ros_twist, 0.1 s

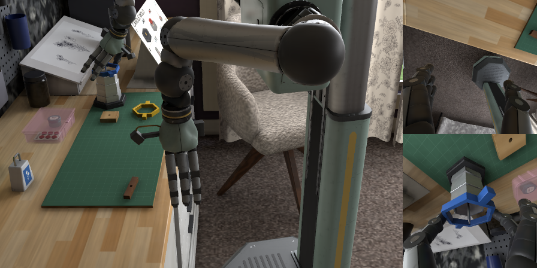R 537 -518 152, 36 -29 -88, 67 74 3, 86, tips 0 -54 145, 23 92 138, 0 50 146, -23 92 137. L 379 340 215, 0 0 -100, 0 -100 0, 126, tips 0 76 145, 23 -74 147, 0 -74 147, -23 -74 147. Base. Camera 470 1270 841, -13 -86 -49, -99 17 -3

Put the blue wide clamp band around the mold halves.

right_twist: {linear: {x: 0.003, y: 0.003, z: -0.043}, angular: {x: -0.02, y: -0.03, z: 0.04}}
right_gripper: {position: 0.071}
right_thumb: {thumb_x: 0.000, thumb_y: 0.000, thumb_z: 0.000}
right_index: {index_x: 0.000, index_y: 0.000, index_z: 0.000}
right_middle: {middle_x: 0.000, middle_y: 0.000, middle_z: 0.000}
right_ring: {ring_x: 0.000, ring_y: 0.000, ring_z: 0.000}
left_twist: {linear: {x: 0.000, y: 0.000, z: 0.000}, angular: {x: 0.00, y: 0.00, z: 0.00}}
left_gripper: {position: 0.126}
left_thumb: {thumb_x: 0.000, thumb_y: 0.000, thumb_z: 0.000}
left_index: {index_x: 0.000, index_y: 0.000, index_z: 0.000}
left_middle: {middle_x: 0.000, middle_y: 0.000, middle_z: 0.000}
left_ring: {ring_x: 0.000, ring_y: 0.000, ring_z: 0.000}
cmd_vel: {linear: {x: 0.000, y: 0.000}, angular: {z: 0.00}}
